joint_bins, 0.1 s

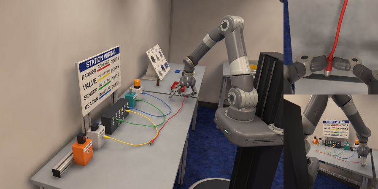R joints 84 22 15 116 -24 42 -53, 215 -477 33, 0 -11 -99, 95 -30 4, 6, tips 0 -17 157, 30 112 167, 0 12 158, -30 112 167. Torso joints 695. Base. Camera 694 1021 699, -9 -92 -39, -100 10 1

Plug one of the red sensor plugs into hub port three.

128 126 128 128 128 130 127 0 128 129 128 128 126 129 128 128 128 128 126 129 128 128 128 128
